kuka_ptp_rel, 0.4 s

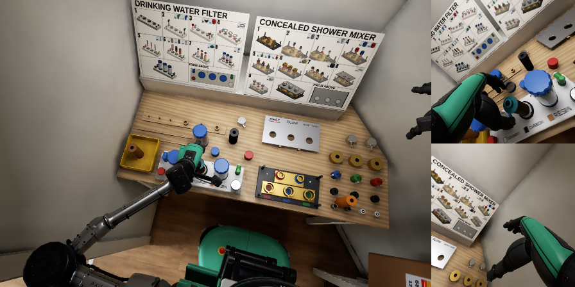R joints -31 138 48 94 94 -54 48, 585 -208 466, 21 0 -98, 98 0 21, 96, tips 15 -12 123, 21 106 124, 4 106 125, -13 107 122, -28 104 102. L joints 101 94 -112 134 49 -56 57, 400 318 165, 0 0 -100, -100 -7 0, 65, tips 15 -7 124, 24 -87 126, 6 -87 126, -10 -40 66, -21 -39 60. Torso joints 329. Base. Camera 204 191 1023, 30 9 -95, 25 -97 -1

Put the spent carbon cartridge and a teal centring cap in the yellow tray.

R: PTP_REL {A1 0.12, A2 -0.11, A3 -0.03, A4 0.16, A5 -0.04, A6 -0.03, A7 0.05}
L: PTP_REL {A1 -3.99, A2 -2.15, A3 -2.65, A4 -1.78, A5 -6.85, A6 3.84, A7 4.91}
L: GRIP(64.8)
